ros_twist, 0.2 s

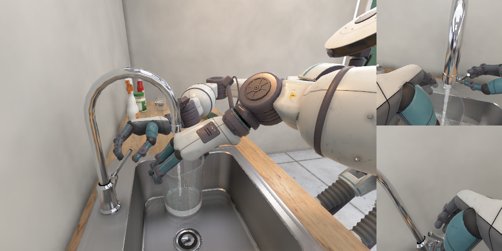R 924 50 116, 42 79 -45, 91 -37 19, 30, tips 22 32 153, 30 83 155, 6 83 155. L 783 147 122, 24 -50 -83, -91 -42 0, 119, tips 20 13 152, 30 -132 152, 6 -125 155. Camera 827 574 393, -14 -92 -36, -99 17 -3

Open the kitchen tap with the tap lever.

right_twist: {linear: {x: 0.000, y: 0.000, z: 0.000}, angular: {x: 0.00, y: 0.00, z: 0.00}}
right_gripper: {position: 0.030}
right_thumb: {thumb_x: 0.000, thumb_y: 0.000, thumb_z: 0.000}
right_index: {index_x: 0.000, index_y: 0.000, index_z: 0.000}
right_middle: {middle_x: 0.000, middle_y: 0.000, middle_z: 0.000}
left_twist: {linear: {x: 0.000, y: 0.000, z: 0.000}, angular: {x: 0.00, y: 0.00, z: 0.00}}
left_gripper: {position: 0.106}
left_thumb: {thumb_x: 0.000, thumb_y: 0.000, thumb_z: 0.000}
left_index: {index_x: 0.000, index_y: 0.000, index_z: 0.000}
left_middle: {middle_x: 0.000, middle_y: 0.000, middle_z: 0.000}
